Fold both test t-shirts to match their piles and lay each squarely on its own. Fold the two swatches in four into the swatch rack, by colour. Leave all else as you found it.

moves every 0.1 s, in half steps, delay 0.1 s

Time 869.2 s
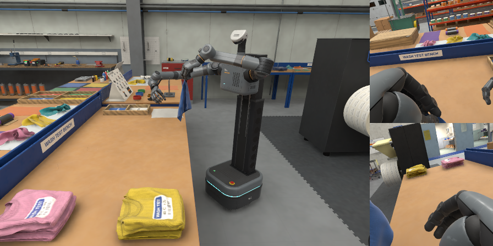C520 R459607676566565461456491410036t517521623i526573625m506573625r485573621e505574772 L505557635480591537591503541000t516454621i524444624m506445623r487449621e617535587

R500500497 L502500507493524490500
R500502497 L502500507493524490500
L504500508493524490500
L504500508493524490500
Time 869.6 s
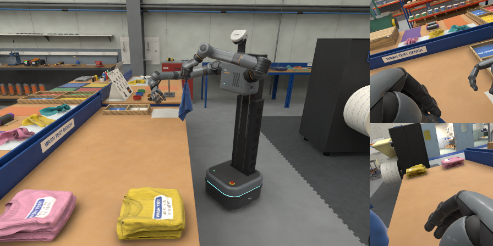C520 R459608675566565462456491410036t517521623i526573625m506573625r485573621e505574771 L506557636496594534598497521000t516454620i524444624m506444623r487449621e612534589

R497500500 L504500508493524490500
L504500508493524490500e481492508
R498502499 L502500507493524492500e480490510
L502500507493524492500
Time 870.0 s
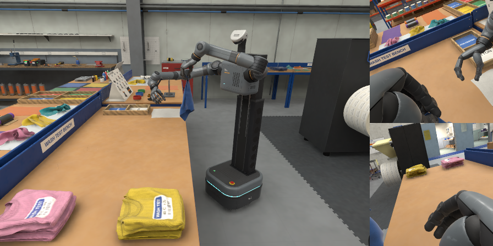C520 R459608675566565462456491410036t517521623i526573625m506573625r485573621e505574771 L507557637507595529599491505000t516453620i524444624m506444623r487449621e609533590

L504502508495524494500
R498500499498500499500 L504500508497524500500
L505502506499526504500t505478488
R500502497 L507500508498526506500
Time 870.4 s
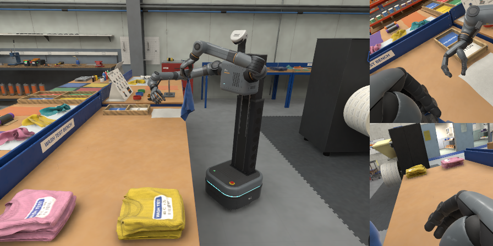C520 R458608675566564461456491411036t517521623i526573625m506573625r485573621e505575771 L508558639514596524599489487000t515453620i524444624m506444623r487449621e605534591

R498500496 L507500508498526506500
L506500509499526504500
R500502500498500499500 L504502508499526504500
R500504500 L505502506501526506500
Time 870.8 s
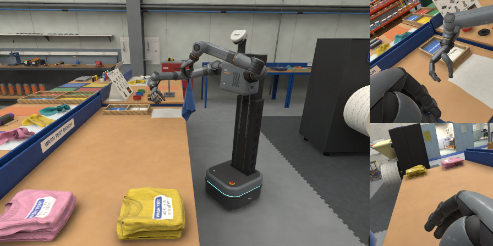C520 R458608674566564461456491411036t517521623i526573625m506573625r485573621e505575770 L509558640515597520594492468000t515453620i524445624m506444623r487449621e605536591

R498502499 L507500508501528506500
L507502508499528504500
R500500500500500497500 L507502508499526504500
R500502500 L507502508499526504500
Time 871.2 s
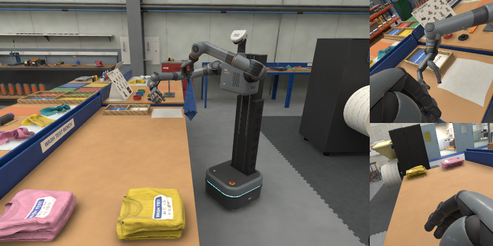C520 R458608674567563461456490411036t517521623i526573625m506573625r485573621e505575769 L510558642514598517586496449000t515453620i524445624m506444623r487449621e603538591

R498502499 L507500508500526507500
R498502499 L507500508498526506500e496502502
L507500508499526504500
R500502500 L504498508500520503500
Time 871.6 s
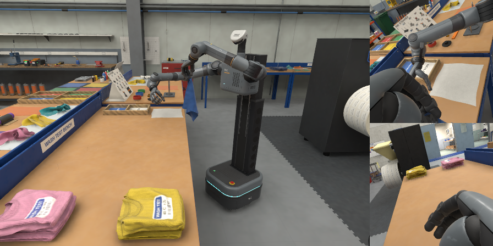C520 R458609674567562460456491411036t517521623i526573625m506573625r485573621e505576768 L511559643513598513575499433000t515453620i524445624m506444624r487449621e601540591

R498502499498500499500 L504500505500514503500
L503500502499508502500
hold
hold
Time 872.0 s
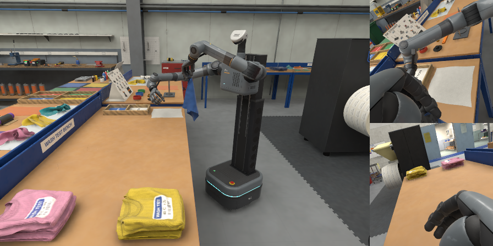C520 R457609674568562460456490411036t517521623i526573625m506573625r485573621e505576768 L512559644512599512568500427000t515453620i524445624m506444624r487449621e600541592

hold
hold
hold
hold
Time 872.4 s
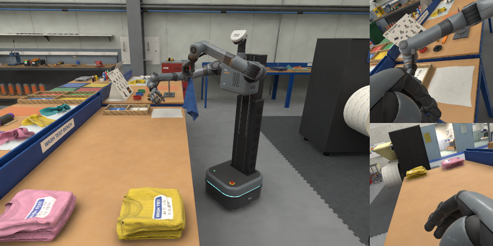C520 R457609674568562460456490411036t517521623i526573625m506573625r485573621e505576768 L512559644512599512568500427000t515453620i524445624m506444624r487449621e600541592

hold
hold
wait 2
R505500494501498498500
R512502484500494497500
